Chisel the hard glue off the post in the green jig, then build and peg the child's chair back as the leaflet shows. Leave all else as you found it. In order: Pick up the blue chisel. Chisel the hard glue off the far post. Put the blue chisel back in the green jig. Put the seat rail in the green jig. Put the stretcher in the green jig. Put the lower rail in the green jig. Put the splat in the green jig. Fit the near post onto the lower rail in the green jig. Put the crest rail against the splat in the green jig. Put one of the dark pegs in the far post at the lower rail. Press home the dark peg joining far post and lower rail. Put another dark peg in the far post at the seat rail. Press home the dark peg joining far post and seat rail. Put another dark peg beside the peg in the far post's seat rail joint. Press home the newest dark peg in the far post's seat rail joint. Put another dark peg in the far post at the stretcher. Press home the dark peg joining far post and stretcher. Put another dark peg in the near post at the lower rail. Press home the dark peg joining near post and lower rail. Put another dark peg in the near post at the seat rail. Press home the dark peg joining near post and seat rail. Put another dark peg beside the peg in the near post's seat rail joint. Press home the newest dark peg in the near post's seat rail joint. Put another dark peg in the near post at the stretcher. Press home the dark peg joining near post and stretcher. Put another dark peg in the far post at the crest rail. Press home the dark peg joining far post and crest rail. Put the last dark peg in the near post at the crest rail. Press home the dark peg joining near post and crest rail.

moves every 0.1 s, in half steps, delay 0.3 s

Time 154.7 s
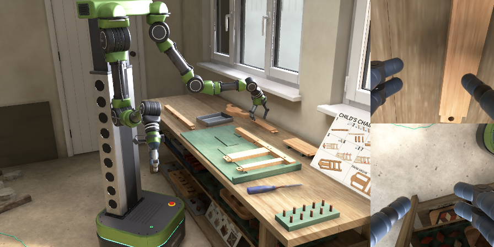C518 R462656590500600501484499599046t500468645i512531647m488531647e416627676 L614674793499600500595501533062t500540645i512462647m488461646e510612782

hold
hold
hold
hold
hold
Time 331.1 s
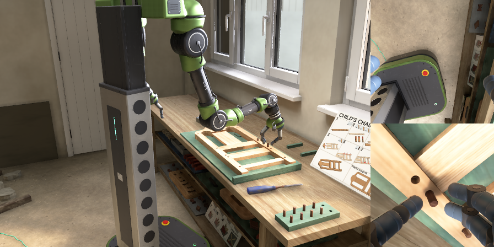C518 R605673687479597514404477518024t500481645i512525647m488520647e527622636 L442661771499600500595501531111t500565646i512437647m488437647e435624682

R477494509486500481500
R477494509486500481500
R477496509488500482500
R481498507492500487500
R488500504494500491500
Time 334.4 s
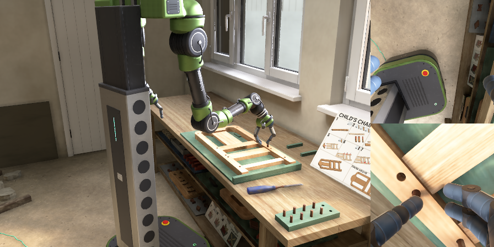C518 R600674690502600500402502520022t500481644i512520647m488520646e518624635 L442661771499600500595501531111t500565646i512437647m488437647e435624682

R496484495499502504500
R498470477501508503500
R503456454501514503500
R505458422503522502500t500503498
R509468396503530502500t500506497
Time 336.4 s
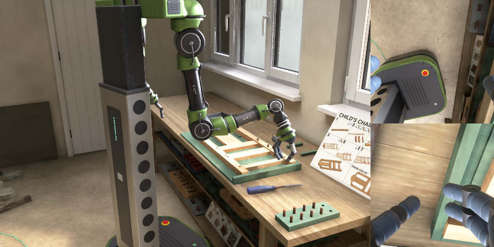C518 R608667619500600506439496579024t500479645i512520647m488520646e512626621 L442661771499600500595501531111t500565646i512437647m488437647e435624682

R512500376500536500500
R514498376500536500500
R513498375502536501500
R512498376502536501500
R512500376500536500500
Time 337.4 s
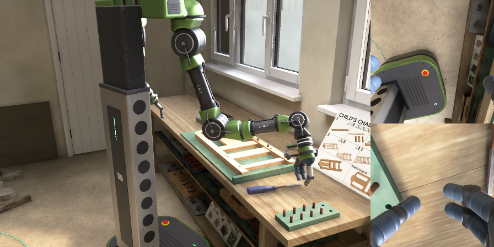C518 R614667569503600508484493598024t500479645i512520647m488520646e529622610 L442661771499600500595501531111t500565646i512437647m488437647e435624682

R507530442500518500500
R503518466
R501508484
hold
hold
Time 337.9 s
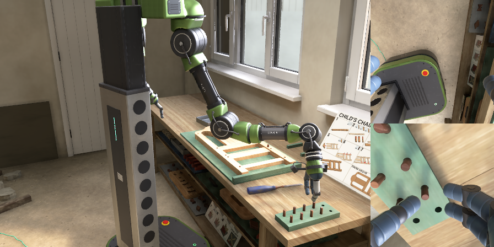C518 R616673548505600509505491599024t500479645i512520647m488520646e537618602 L442661771499600500595501531111t500565646i512437647m488437647e435624682

hold
hold
hold
R496498502
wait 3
R497502501
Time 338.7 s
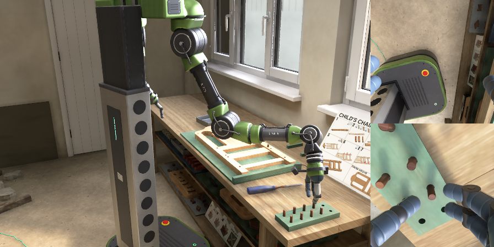C518 R616674547505600508506491599024t500479645i512520647m488520646e538617601 L442661771499600500595501531111t500565646i512437647m488437647e435624682

R498508499
R497514498
R499518497
R498520496
R498522496
R498520496
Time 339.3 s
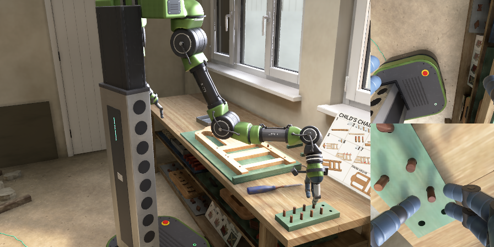C518 R616675547505600508506491599024t500479645i512520647m488520646e538617601 L442661771499600500595501531111t500565646i512437647m488437647e435624682

R498514496
R498508499
hold
hold
R497498501
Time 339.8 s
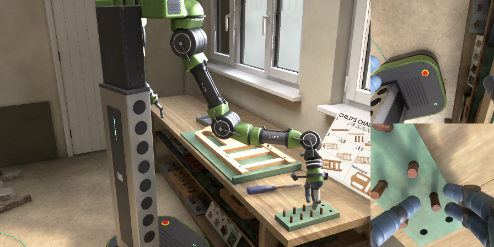C518 R616680547505600508506491599024t500479645i512520647m488520646e538617600 L442661771499600500595501531111t500565646i512437647m488437647e435624682

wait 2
Rt500503501m500497500
hold
Rt500503501m500497500
Rt500504501m500496500
Rt500504500m500496500
Rt500505500m500496500
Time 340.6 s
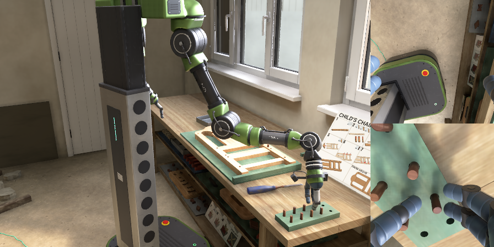C518 R616681546505600508506491599022t500480646i512520647m488519646e538617600 L442661771499600500595501531111t500565646i512437647m488437647e435624682

Rt500506499m500496499
Rt500506499m500495499
Rm500495499
Rm500496499
Rt500503499m500495499
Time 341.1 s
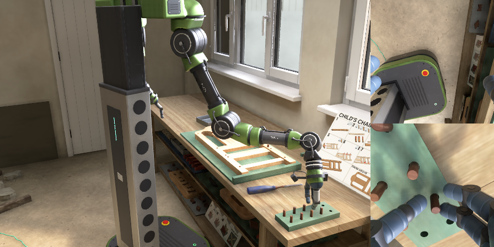C518 R616681546505600508506491599013t500487646i512520647m488514646e538617600 L442661771499600500595501531111t500565646i512437647m488437647e435624682

Rt500504499
Rt500505498m500495499
Rt500506498m500494498
R497496501
R497494501t500506498
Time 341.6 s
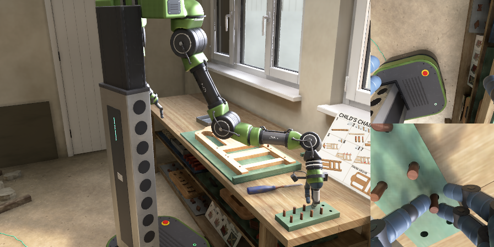C518 R616681546505600508506491599008t500490646i512520647m488510646e538617600 L442661771499600500595501531111t500565646i512437647m488437647e435624682

R497488501
R498482499
R497474501
R496470499
R494468501
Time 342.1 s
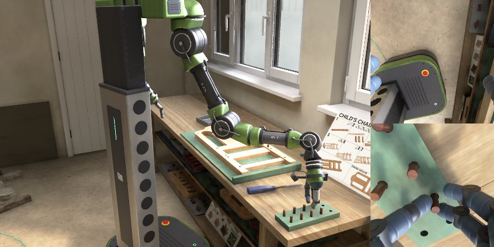C518 R616680546505600508506491599007t500492646i512520647m488511646e538617600 L442661771499600500595501531111t500565646i512437647m488437647e435624682

R497468501
R497466508500498500500
R497460519500494500500
R495456537500486500500
R494452556500480500500
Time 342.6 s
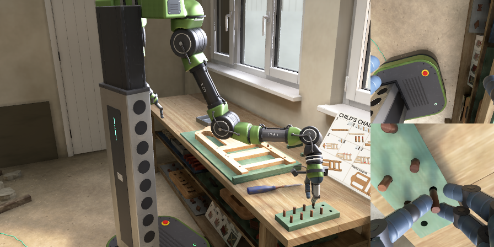C518 R616675546505600508506492599006t500492646i512520647m488511646e538617600 L442661771499600500595501531111t500565646i512437647m488437647e435624682

R496458576500472500500
R493470591500466500500
R493482603501462498500
R491490604501460498500
R490494606501458498500
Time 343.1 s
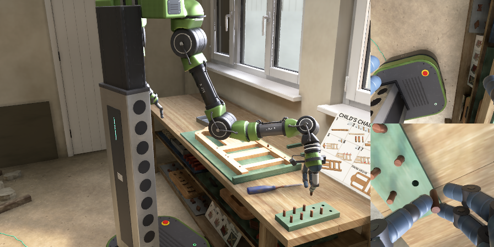C518 R616666555505600508495492600006t500492646i512520647m488511646e535619604 L442661771499600500595501531111t500565646i512437647m488437647e435624682

R491494609501458498500
R492492612501458498500
R493494613501460498500
R493496613500460500500
R495500614501460498500
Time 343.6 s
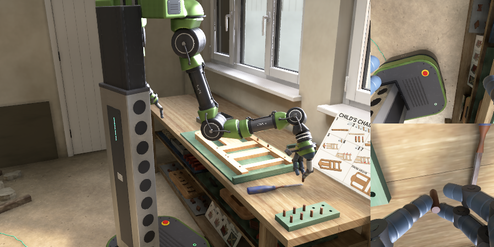C518 R614664574503600509470492595006t500492646i512520647m488511646e526623613 L442661771499600500595501531111t500565646i512437647m488437647e435624682

R495502614503458499500
R492504614503458499500
R489502615501458498500
R490498618501458498500
R489498615501460498500
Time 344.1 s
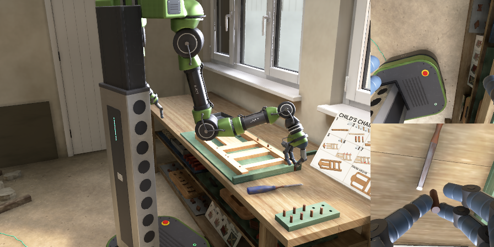C518 R613663601500600509441493580006t500492646i512520647m488511646e519625618 L442661771499600500595501531111t500565646i512437647m488437647e435624682

R493496613501460498500
R492498612501460498500
R490500610503458499500
R487500611503458499500
R490500610501458498500
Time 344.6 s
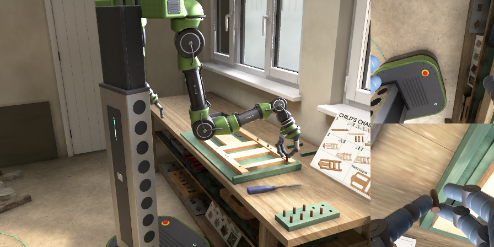C518 R612663623498600509421493561006t500492646i512520647m488511646e515626621 L442661771499600500595501531111t500565646i512437647m488437647e435624682

R493498613501458498500
R496498612501458498500
R493496613501460498500
R488498609502460501500
R486504606500460500500
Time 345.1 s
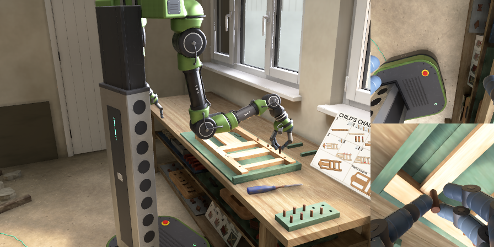C518 R610664649496600508405494532006t500492646i512520647m488511646e515626624 L442661771499600500595501531111t500565646i512437647m488437647e435624682

R486516598501462498500
R486526587501468498500
R493530569503474499500
R497522548503482499500
R498514525
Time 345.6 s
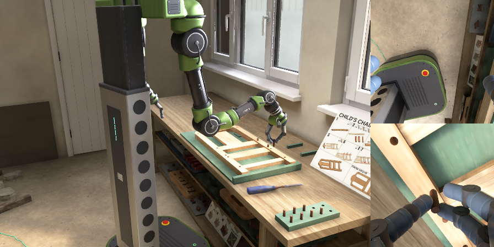C518 R609664670494600506400494505006t500492646i512520647m488511646e519625629 L442661771499600500595501531111t500565646i512437647m488437647e435624682

hold
hold
hold
R498498499
hold
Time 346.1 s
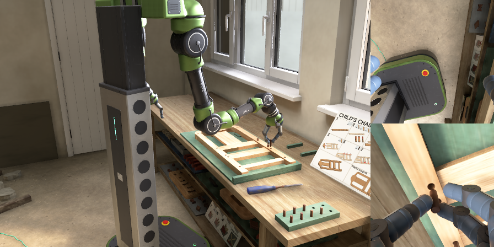C518 R608669682494600506401495490006t500492646i512520647m488511646e521624631 L442661771499600500595501531111t500565646i512437647m488437647e435624682

hold
R499498497
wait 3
R500500500
R500500500497500501500
R500502500496500499500
R500504500496500499500
R502506501496500499500
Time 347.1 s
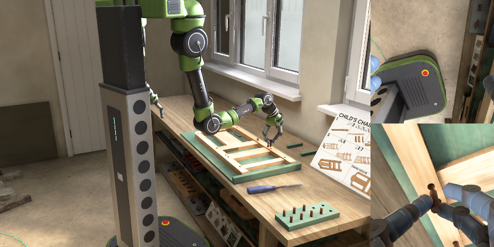C518 R608669682494600507401495490006t500492646i512520647m488511646e520624631 L442661771499600500595501531111t500565646i512437647m488437647e435624682

R502506501496500499500
R503504499496500499500
R501504498496500499500
hold
hold
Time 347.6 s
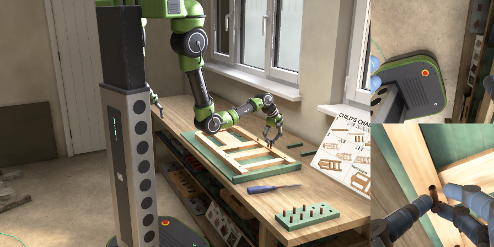C518 R608670682494600503401494490006t500492646i512520647m488511646e521624632 L442661771499600500595501531111t500565646i512437647m488437647e435624682

hold
R497500498
hold
R497502498
R497504498
R497506498
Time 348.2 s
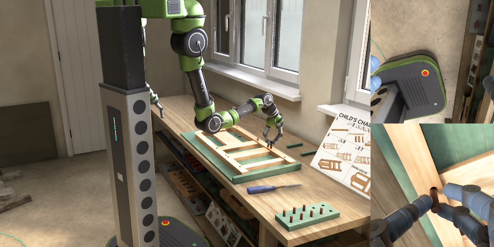C518 R608671682494600501401494490006t500492645i512520647m488511646e522624633 L442661771499600500595501531111t500565646i512437647m488437647e435624682

R498506499
R498506499
R500506500
R500506500
R500506500
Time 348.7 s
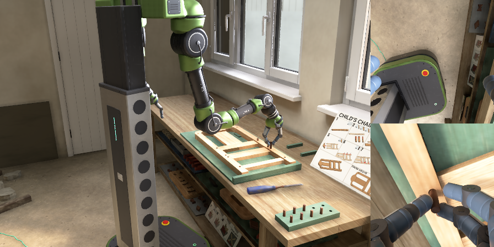C518 R608672681494600501401494490006t500492645i512520647m488511646e521624632 L442661771499600500595501531111t500565646i512437647m488437647e435624682

hold
hold
hold
R498502499
R499504497
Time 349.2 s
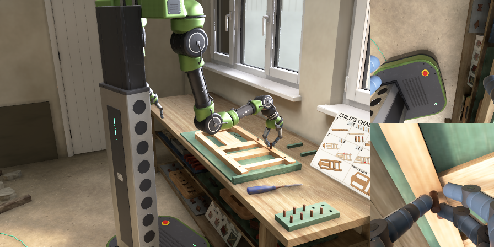C518 R608673682494600501401494490006t500492645i512520647m488511646e521624632 L442661771499600500595501531111t500565646i512437647m488437647e435624682

R499508497
R499510497
R498510499
R498510499
R498508499
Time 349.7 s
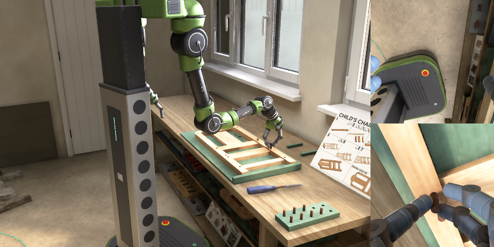C518 R608675681494600501401494490006t500492645i512520647m488511646e521624632 L442661771499600500595501531111t500565646i512437647m488437647e435624682

R498506499
hold
hold
hold
hold
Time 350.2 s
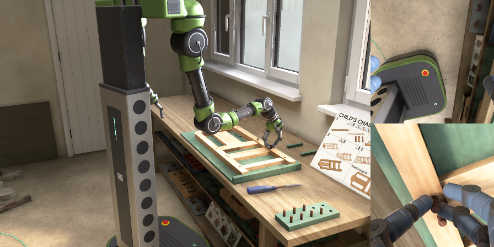C518 R608676681494600502401494490006t500492645i512520647m488511646e521624632 L442661771499600500595501531111t500565646i512437647m488437647e435624682

R498500499
R498502499
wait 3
Rt500499500m500497499
Rt500499500m500499500
Rt500499500i500502500m500502500
R498500499t500498500i500503500m500503500
R498496499t500497500i500505500m500504500
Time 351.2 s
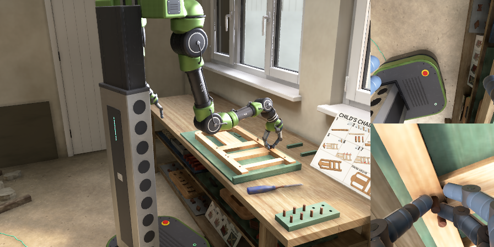C518 R608677681494600502401494490007t500491646i512520647m488511646e521624632 L442661771499600500595501531111t500565646i512437647m488437647e435624682

R497490501t500488500i500507500m500508500
R499484502t500488500i500504500
R499478502t500492500i500499500m500505500
R497476501i500496500
R490478501499500497500i500494500
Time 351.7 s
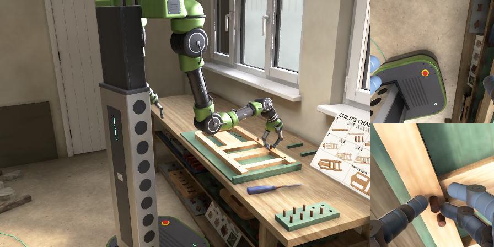C518 R608676681494600501401494490016t500487646i512525647m488515647e521624632 L442661771499600500595501531111t500565646i512437647m488437647e435624682

R481482500498500496500
R474486500497500493500
R471490500497500493500
R471492500499500494500
R478496500499500494500
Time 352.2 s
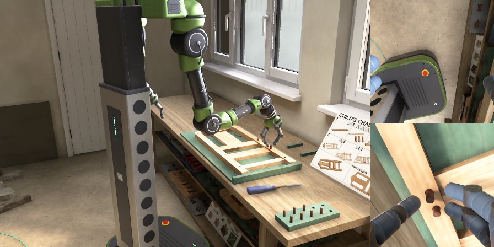C518 R606672682496600501401496490025t500479646i512521647m488520647e520624632 L442661771499600500595501531111t500565646i512437647m488437647e435624682

R486500500
hold
hold
hold
R498500499
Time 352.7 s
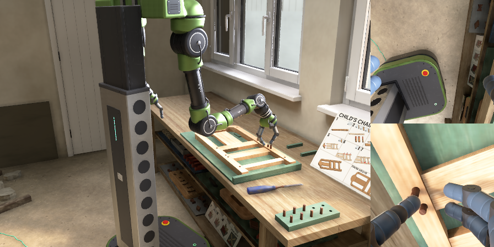C518 R602671682500600500400499490024t500479646i512520647m488520647e515625630 L442661771499600500595501531111t500565646i512437647m488437647e435624682

R499502502
R499504502
R500504500
R498506499
R498508499
R498512499
R498514499
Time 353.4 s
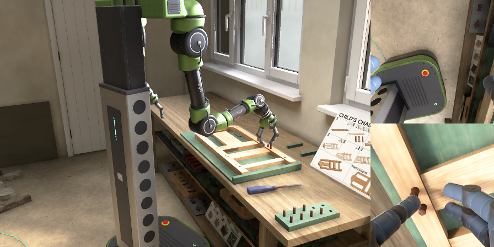C518 R602672682500600500400500490024t500479646i512520647m488520647e515625630 L442661771499600500595501531111t500565646i512437647m488437647e435624682

R497516498
R497520498
R497522498
R497524498
R497522498t500497501
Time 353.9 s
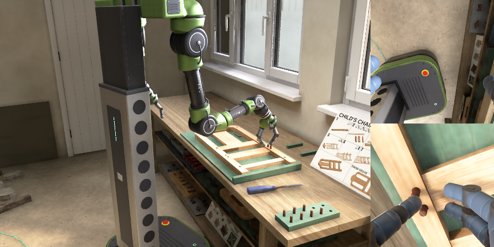C518 R602673683501600500400501490023t500480645i512520647m488520647e515625630 L442661771499600500595501531111t500565646i512437647m488437647e435624682

R494520498t500496502
hold
Rt500495503
Rt500494503
hold
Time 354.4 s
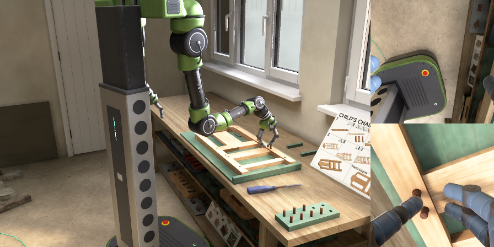C518 R602674683502600500400502490022t500481644i512520647m488520647e515625630 L442661771499600500595501531111t500565646i512437647m488437647e435624682

Rt500494503
Rt500493503
R495510497
R496492495t500493503
R498476482499504504500
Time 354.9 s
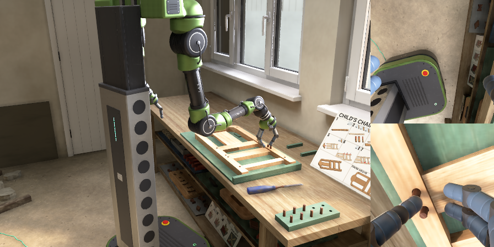C518 R602674683502600500400502491022t500481645i512520647m488520647e515625630 L442661771499600500595501531111t500565646i512437647m488437647e435624682

R502464461502512504500
R506460432503522502500t500501499
R509468403502530501500t500504498
R512480383502536501500t500504498
R514490376502540501500t500503499
